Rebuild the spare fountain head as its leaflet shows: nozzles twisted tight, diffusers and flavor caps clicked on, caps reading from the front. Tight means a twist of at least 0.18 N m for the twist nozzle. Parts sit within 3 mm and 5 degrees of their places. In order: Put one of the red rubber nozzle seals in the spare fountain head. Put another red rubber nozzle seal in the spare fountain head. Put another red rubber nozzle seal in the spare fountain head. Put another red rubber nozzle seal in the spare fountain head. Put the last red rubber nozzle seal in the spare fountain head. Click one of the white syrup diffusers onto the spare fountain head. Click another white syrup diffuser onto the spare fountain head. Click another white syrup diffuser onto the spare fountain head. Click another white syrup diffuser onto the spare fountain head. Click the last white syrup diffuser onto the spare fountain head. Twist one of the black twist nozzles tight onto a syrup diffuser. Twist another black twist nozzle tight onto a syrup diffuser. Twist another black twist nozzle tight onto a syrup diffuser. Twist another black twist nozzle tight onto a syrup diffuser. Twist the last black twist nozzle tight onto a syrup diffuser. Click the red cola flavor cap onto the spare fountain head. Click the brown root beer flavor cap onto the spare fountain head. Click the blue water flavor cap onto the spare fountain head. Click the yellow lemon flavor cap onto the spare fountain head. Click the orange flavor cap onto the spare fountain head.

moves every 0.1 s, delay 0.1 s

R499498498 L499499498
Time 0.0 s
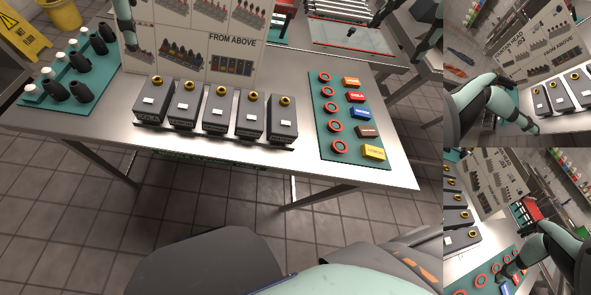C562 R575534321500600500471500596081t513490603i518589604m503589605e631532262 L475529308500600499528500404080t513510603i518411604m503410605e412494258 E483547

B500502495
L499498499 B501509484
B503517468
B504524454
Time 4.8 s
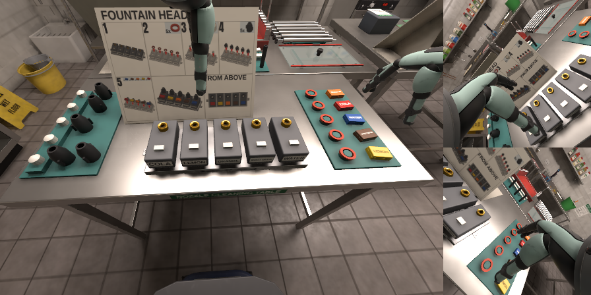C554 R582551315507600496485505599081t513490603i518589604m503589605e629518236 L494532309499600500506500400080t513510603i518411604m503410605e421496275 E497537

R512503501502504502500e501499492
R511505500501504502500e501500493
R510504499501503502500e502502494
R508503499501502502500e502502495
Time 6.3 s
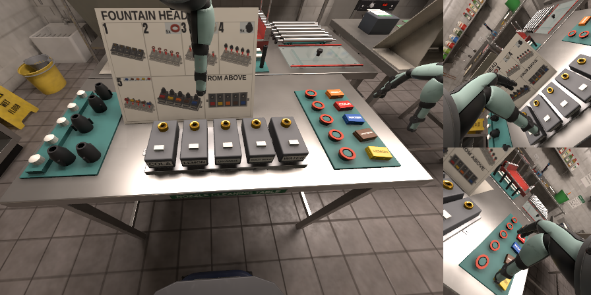C554 R590555316500600500493500600081t513490603i518589604m503589605e630518229 L494532309499600500506500400080t513510603i518411604m503410605e421496275 E497537

hold
hold
hold
R499507499500496500500t500505501i500495501m500494500 L488501498t500495501i500505501m500506500
R499516499500491500500t500511501i500489501m500489500 L475504497t500489501i500511501m500511500
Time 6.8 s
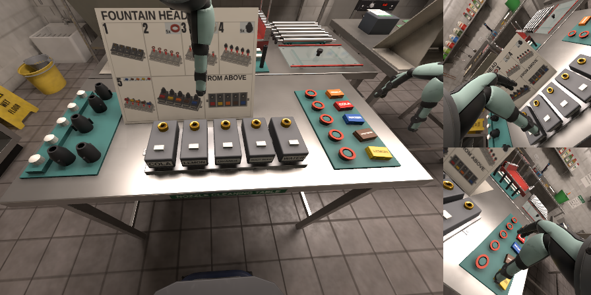C554 R590557316500600500491500600081t513490604i518588605m503589605e630518229 L492533309499600500506500400080t513510604i518412605m503411605e419497274 E497537

R498519498500487500500i500488501m500488500 L462507497500498500500i500512501m500512500
R498520498500484500500t500506500i500495500m500494500 L453509496500497500500t500487500i500512500m500512500
R499521499501483500500t500504500i500496500m500495500 L449510495500497500500t500488500i500511500m500512500
R499521499501482500500t500505500i500497500m500498500 L448510495500496500500t500495500i500502500m500502500
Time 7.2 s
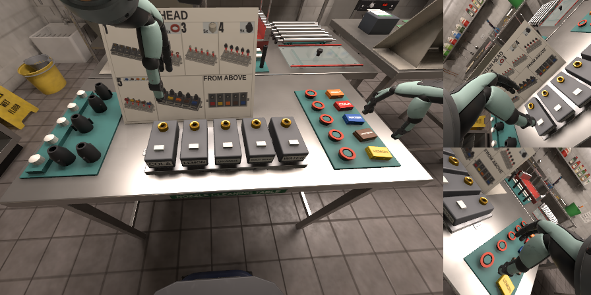C554 R589566316500600500468500595065t513500604i518578606m503578605e630518228 L473537308500600500509500400055t513495605i518427606m503426605e403502268 E497537

R500521499500482500500t501519500i500488500m500493500 L448510496499496500500t501481498i500511499m500507499
R500521499500483500500t500504500i500499500m500499500 L448510496499496501500t500496500i500503500m500504500e462522474
R499521499500483500500t500498500 L447510495500496501500t500488499i500508499m500506499
R499521499500484499500 L447510495500496501500t499504500i500499500m500502500
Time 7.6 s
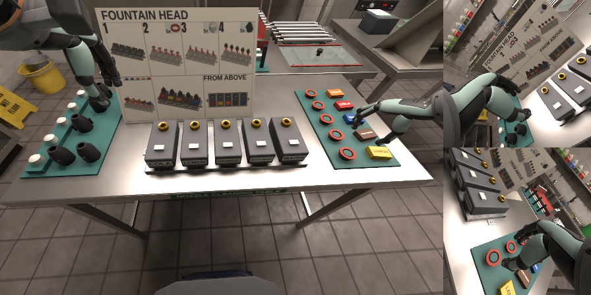C554 R589576316500600500444500583052t513509605i518573606m503574605e631520230 L451542306500600500515500401039t513485604i518434605m504432605e385510255 E497537

R499518498500490499500 L448510496499496500500
R500514498500496500500 L448510496499496500500
R500509499 L448510495500496501500
R500505499 L448510495500496501500
